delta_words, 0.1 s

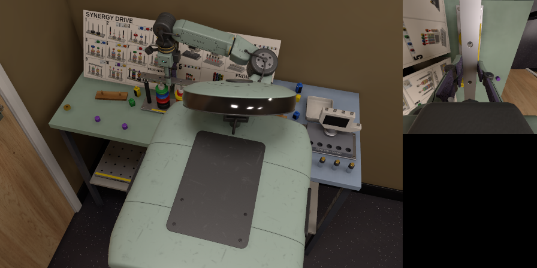R -127 995 1058, 0 100 0, -24 0 -97, 29. Base. Camera 1175, 0 79 61, 100 0 0

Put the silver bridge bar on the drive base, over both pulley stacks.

R left 1 down 4 away 1 close 28 B500500500
